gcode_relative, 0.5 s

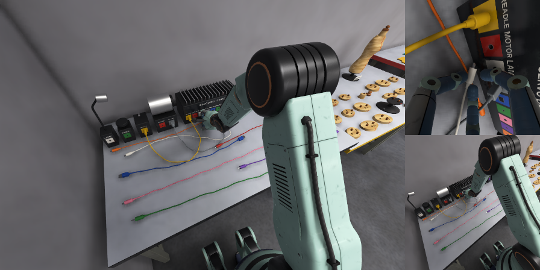R 618 -56 22, 76 2 -65, 47 -71 53, 21, tips 0 -17 147, 20 11 147, -13 8 146. Base. Camera 53 181 593, 62 -24 -75, -37 -93 0

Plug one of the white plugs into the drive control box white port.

G91 G1 X0.3 Y0.0 Z-2.0 A2.3 B0.2 C0.4 S26.6
M100 (thumb) 0.0 -2.1 0.3
M100 (middle) -4.2 0.5 0.3
